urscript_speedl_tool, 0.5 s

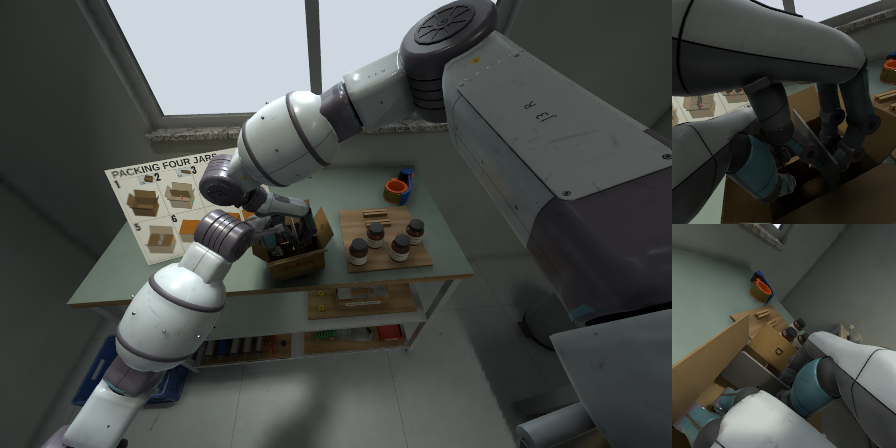R -108 515 441, 10 98 -15, 94 -4 33, 0, tips 22 49 153, 30 66 154, 6 67 154. L -175 561 455, 24 97 11, 26 4 -96, 21, tips 21 -37 153, 29 -79 155, 6 -78 154. Base. Head -14 46. Camera 1498, 0 72 70, 100 0 0

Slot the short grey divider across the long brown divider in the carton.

speedl(in_tool([0.000, 0.000, 0.000, 0.00, 0.00, 0.00]), a=5) # right
rq_move(255) # right
set_thumb([0.002, -0.002, 0.002]) # right
set_index([0.000, 0.000, 0.000]) # right
set_middle([0.000, 0.000, 0.000]) # right
speedl(in_tool([-0.001, -0.004, -0.068, 0.14, 0.36, 0.00]), a=5) # left
rq_move(211) # left
set_thumb([0.000, 0.000, 0.000]) # left
set_index([0.000, 0.000, 0.000]) # left
set_middle([0.000, 0.000, 0.000]) # left
set_base([0.000, 0.000, 0.000])
set_head([0.00, 0.00])
